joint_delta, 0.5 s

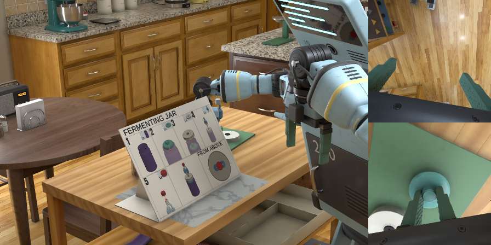R joints 123 124 -109 84 -99 86 -102, 104 -755 35, 0 0 -100, 90 -43 0, 23. L joints 120 37 -63 116 119 -115 88, 328 161 354, 0 0 -100, 0 100 0, 110. Torso joints 489. Base. Camera 1149 1202 886, -42 -85 -33, -89 45 -3

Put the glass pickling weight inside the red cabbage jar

R484502570517501561504477 L496501498500497502498500 T502 B500500500
